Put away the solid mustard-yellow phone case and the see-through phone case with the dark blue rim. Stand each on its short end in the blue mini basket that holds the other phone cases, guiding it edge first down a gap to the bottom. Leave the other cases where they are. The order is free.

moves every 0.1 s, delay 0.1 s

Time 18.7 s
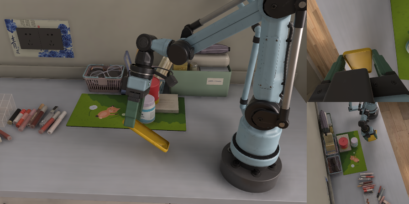C534 R483627412476590464510540591073

R458477500505490543500
R462482507508494543500
R467487512511498541500
R474493517513502538500
R481499519513504532500
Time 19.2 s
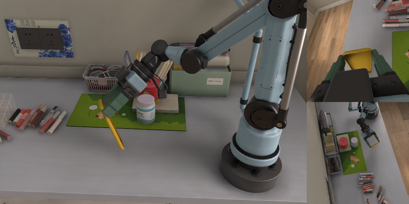C534 R464617414426559467475521594073

R489505517511505523500
R494510512508504515500
R498513507505503507500
R500513503
R500511500501500497500
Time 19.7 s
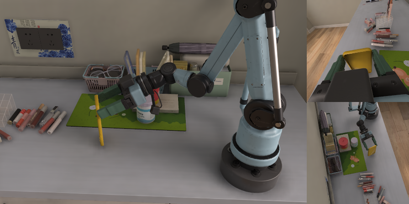C534 R460620420410537479478500597073

R499507499501500494500
R499505499502499488500
R500506499504499482500
R501505499505499478500
R502503499505499477500
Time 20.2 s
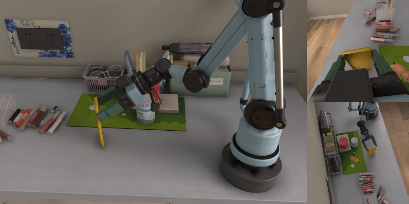C534 R460623420417552480477500597073

R503503499505500476500
R503502499505500476500
R503501500505500476500
R503501500505500476500
R503501500505500476500
